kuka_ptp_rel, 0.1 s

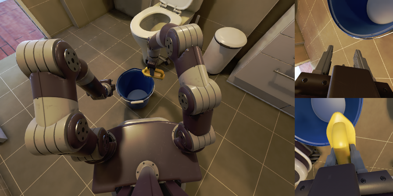R joints -12 33 19 81 -1 47 -52, 504 -94 362, 0 -1 -100, 91 -42 1, 30. L joints 0 4 44 124 0 -35 -90, 432 190 348, 67 0 -74, -74 0 -67, 50. Torso joints 117. Camera 4 -6 972, 45 -4 -89, -10 -100 0

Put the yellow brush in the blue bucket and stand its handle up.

R: PTP_REL {A1 -1.40, A2 0.52, A3 -0.19, A4 -0.61, A5 0.35, A6 0.21, A7 1.47}
R: GRIP(20.4)
